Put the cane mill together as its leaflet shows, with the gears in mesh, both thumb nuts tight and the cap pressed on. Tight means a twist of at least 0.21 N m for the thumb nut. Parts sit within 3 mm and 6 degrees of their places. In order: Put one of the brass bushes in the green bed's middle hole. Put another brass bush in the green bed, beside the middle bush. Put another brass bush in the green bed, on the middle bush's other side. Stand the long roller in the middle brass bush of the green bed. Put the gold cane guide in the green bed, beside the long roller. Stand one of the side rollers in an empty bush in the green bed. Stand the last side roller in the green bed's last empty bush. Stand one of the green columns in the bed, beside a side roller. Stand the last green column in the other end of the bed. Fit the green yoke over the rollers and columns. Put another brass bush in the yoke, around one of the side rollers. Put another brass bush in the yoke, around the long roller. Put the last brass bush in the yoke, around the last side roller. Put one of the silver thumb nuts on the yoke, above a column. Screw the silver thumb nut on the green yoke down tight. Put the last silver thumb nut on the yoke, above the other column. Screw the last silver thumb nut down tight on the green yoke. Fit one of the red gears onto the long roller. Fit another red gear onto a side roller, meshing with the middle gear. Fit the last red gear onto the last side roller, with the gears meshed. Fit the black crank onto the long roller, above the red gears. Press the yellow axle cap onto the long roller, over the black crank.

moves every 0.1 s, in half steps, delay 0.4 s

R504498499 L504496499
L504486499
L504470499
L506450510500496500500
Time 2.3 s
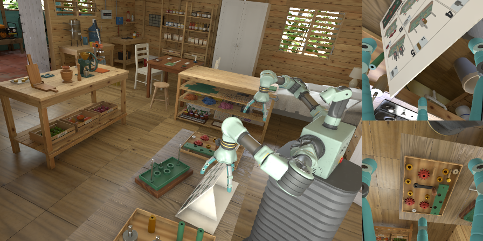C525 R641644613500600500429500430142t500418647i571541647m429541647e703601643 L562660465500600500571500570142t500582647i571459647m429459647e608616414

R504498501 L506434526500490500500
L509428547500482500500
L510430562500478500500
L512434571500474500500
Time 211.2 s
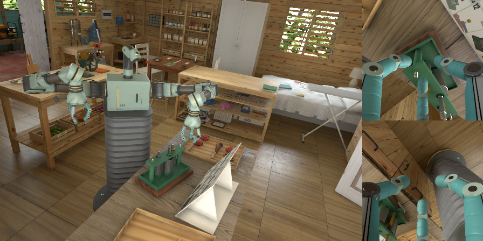C525 R386643535500600499500501600046t500469647i527516647m473515646e324610557 L539672559499600500573500432041t500529647i525486646m475486646e562616625

L631540562499522498500
L634540560500522500500
L636540559500520498500
L634540558500520498500
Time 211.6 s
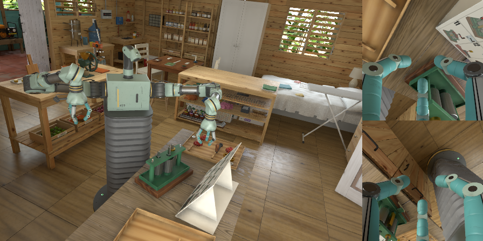C525 R386643535500600500500500600046t500469647i527516647m473515646e324610557 L560679568499600500565500424042t500529647i525486646m475486646e567620637

L632542558499520498500
L623542556499520498500
L607542550500518498500t500502500i502499501m498499501
L572544535500512498500
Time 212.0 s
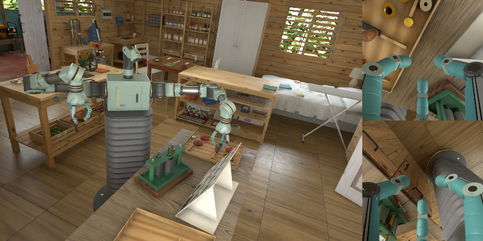C525 R386643535500600499500501600046t500469647i527516647m473515646e324610557 L588688580499600500554501416042t500529647i525486646m475486646e569625648

L536542521m498499500
L508528508
L499512504
L496500501
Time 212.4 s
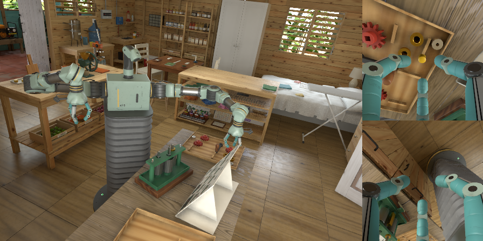C525 R386643535500600499500501600046t500469647i527516647m473515646e324610557 L607695588499600500545501411043t500530647i526485647m474485647e570629649

hold
hold
hold
hold
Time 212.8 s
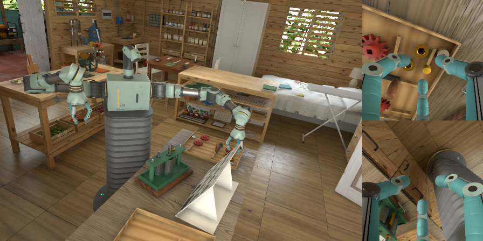C525 R386643535500600500500500600046t500469647i527516647m473515646e324610557 L610700590500600500544500410046t500531647i527485647m473485646e570631648

L496494501
L494494501
L494494501
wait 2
L497520503
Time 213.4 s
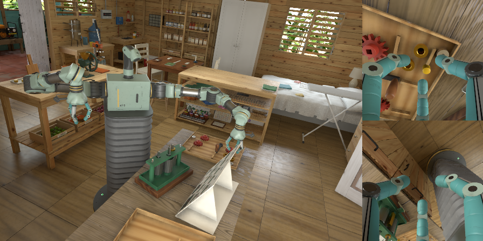C525 R386643535500600499500501600046t500469647i527516647m473515646e324610557 L609700589500600500544500410046t500531647i527485647m473485646e570631648

L498548508
L500574510
L502580509
L499570506
L497550503
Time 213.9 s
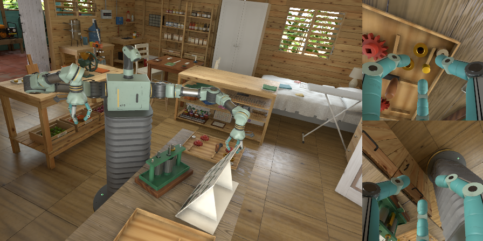C525 R386643535500600499500501600046t500469647i527516647m473515646e324610557 L609701589500600500544500410046t500531647i527485647m473485646e570631648

L497524503
hold
hold
hold
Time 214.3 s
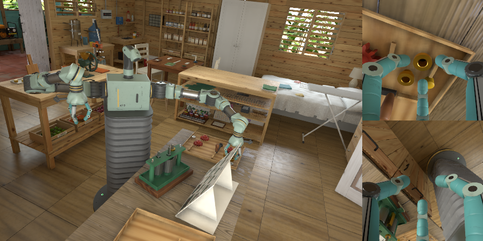C525 R386643535500600499500501600046t500469647i527516647m473515646e324610557 L610715590499600500544501410046t500531647i527485647m473485646e570637646

hold
L498498501t500496500i496503500m503502500
Lt500495500i495503500m504502500
Lt500495500i495503499m504502500
Lt500495500i495503499m504502500
